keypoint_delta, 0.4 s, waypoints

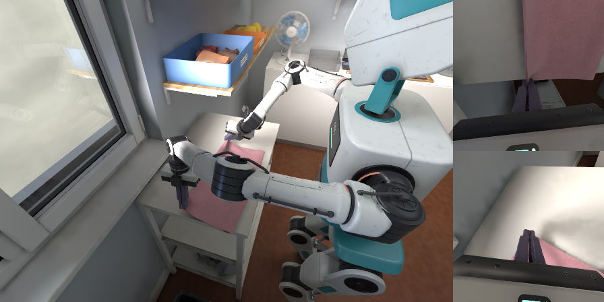R -12 714 907, -42 74 52, 89 45 8, 4. L -181 711 499, -5 98 -20, 96 0 -27, 3. Base. Camera 1545, -2 66 75, 100 2 0

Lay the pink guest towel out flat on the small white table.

R476511501526511508519503506 L485516499495501506504501504 B500500500
